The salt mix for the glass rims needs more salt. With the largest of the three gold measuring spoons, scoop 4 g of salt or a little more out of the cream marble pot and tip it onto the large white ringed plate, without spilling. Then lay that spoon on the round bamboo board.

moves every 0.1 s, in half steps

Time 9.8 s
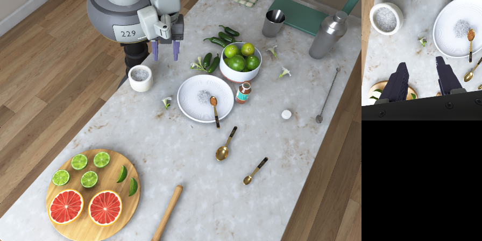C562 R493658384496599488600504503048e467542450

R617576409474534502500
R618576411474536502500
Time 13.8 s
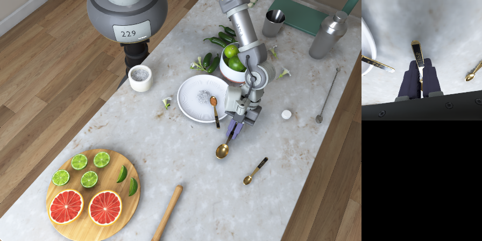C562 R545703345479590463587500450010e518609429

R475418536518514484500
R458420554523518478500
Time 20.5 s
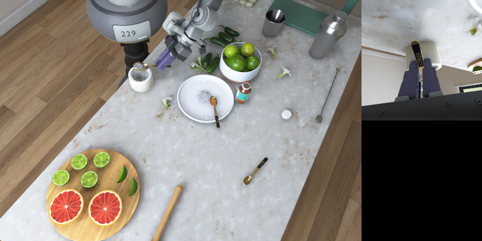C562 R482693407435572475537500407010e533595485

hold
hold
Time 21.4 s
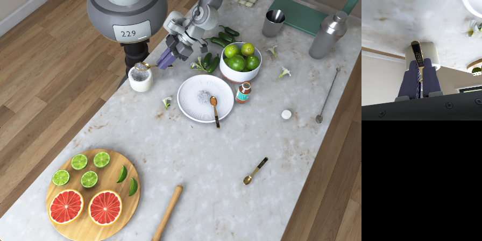C562 R483692407437573475537500407010e532592484

R589468485515500466500
R607470482515500464500
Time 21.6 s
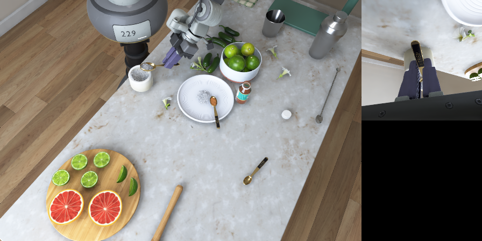C562 R491689406445581478536500407010e529585481

R619474478515500464500
R626478475514500462500
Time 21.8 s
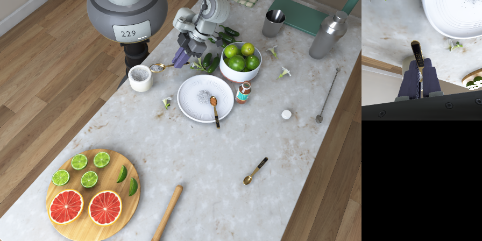C562 R500687404453586482537500407011e526580478

R628480474516500461500
R628482474516500461500
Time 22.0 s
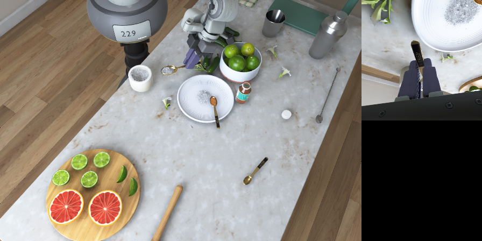C562 R510685402462591485536500407011e523576474

R626484475516500461500
R613484477516500458500e470476440
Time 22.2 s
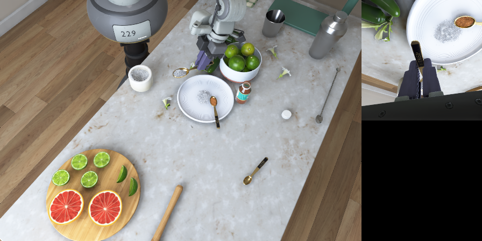C562 R521684400472595489536500407011e521574469

R596484478518500454500e462470433
R570482480520500447500e445458421
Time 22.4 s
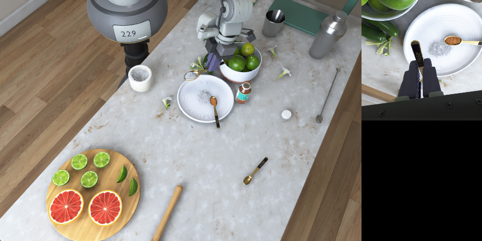C562 R529683398483598494536500407011e519572465

R548482481524500442500e429452409
R528482481525500436500
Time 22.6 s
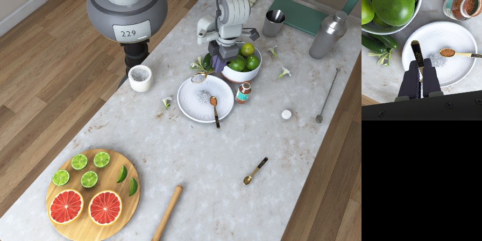C562 R534682396498600500537501407011e514569458

R513482480525500436500
R498482481526502435500
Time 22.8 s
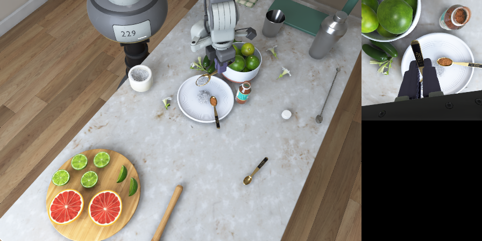C562 R535681395512599505537501407011e507565449

R491480482525502436500
R481480482525502436500
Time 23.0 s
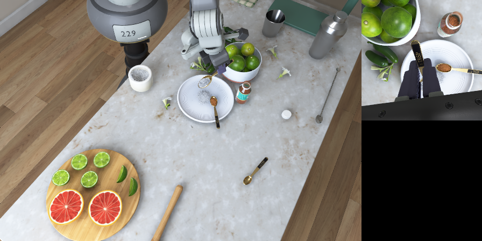C562 R535679393533593514536501407010e499563441

R473480480523500438500
R464482482523500438500
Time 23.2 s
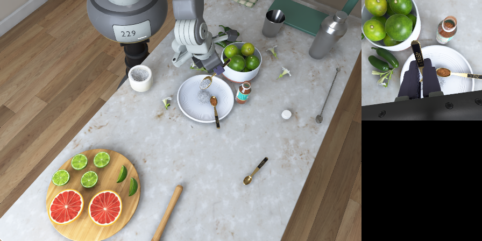C562 R534677392548585519536501407010e491563433

R458482481524500439500e424534409
R455484484524500439500
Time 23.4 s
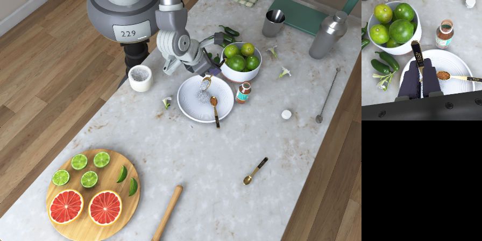C562 R530676390562575524537500407010e485565426

R452486483523500440500
R452490483522500443500
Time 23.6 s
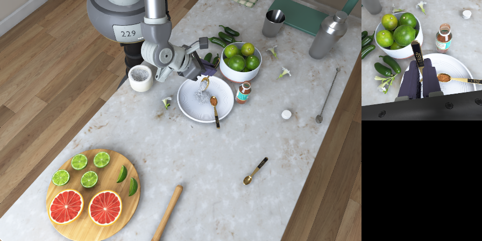C562 R527675389573562529537500407010e479568419

R451494482522500443500
R454496482523500445500
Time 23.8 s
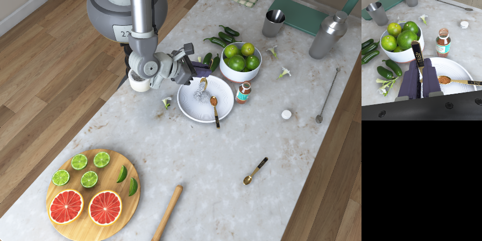C562 R523674387582548532537500407010e473574413

R454498482522500446500
R456500485521500449500
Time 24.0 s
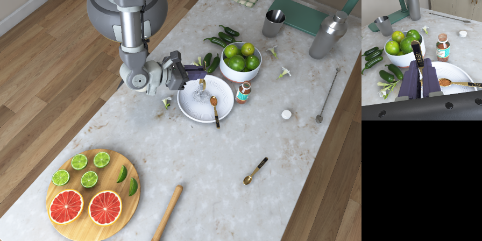C562 R519674386588533535537500407010e468580407

R458502487519502453500
R464504489516502458500
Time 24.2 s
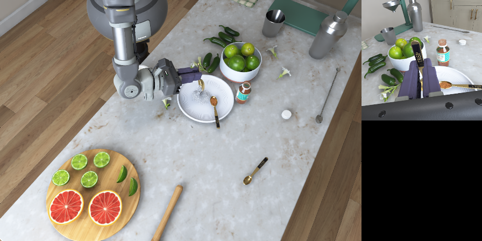C562 R517674385591522536537500407010e463587402

R470502490514502465500
R480502493509500476500e479550478
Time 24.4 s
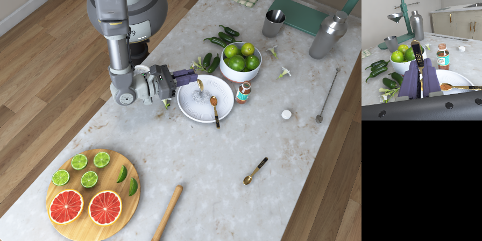C562 R513674384593507536536500407010e459593399

R488500497506500485500
R494500499
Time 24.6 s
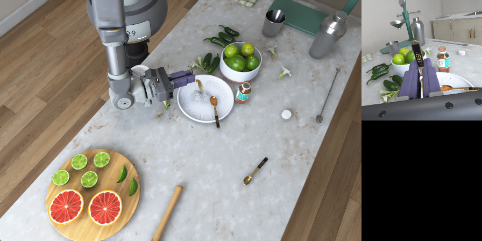C562 R512674383593502536536500407010e458597398

hold
hold
